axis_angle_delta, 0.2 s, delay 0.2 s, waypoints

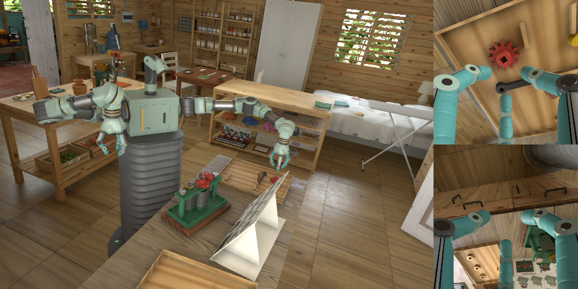R 408 -280 327, 1 0 -100, 7 100 0, 46, tips 0 -31 147, 27 15 147, -27 16 146. L 477 605 111, 0 0 -100, 73 -68 0, 44, tips 0 30 146, 26 -15 147, -26 -15 147. Base. Camera 1514 -505 910, -76 49 -43, 50 86 10

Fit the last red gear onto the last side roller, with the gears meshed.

right position: 0.0 0.0 0.0; rotation: 0.76 -0.39 -0.52 0.2; gripper: 4.6; thumb: 0.0 0.0 0.0; index: 0.0 0.0 0.0; middle: 0.0 0.0 0.0
left position: 0.2 0.3 -4.9; rotation: 0.23 0.40 0.88 0.6; gripper: 4.4; thumb: 0.0 0.0 0.0; index: 0.1 0.0 0.0; middle: 0.0 -0.1 0.0
base: 0.0 0.0 0.0
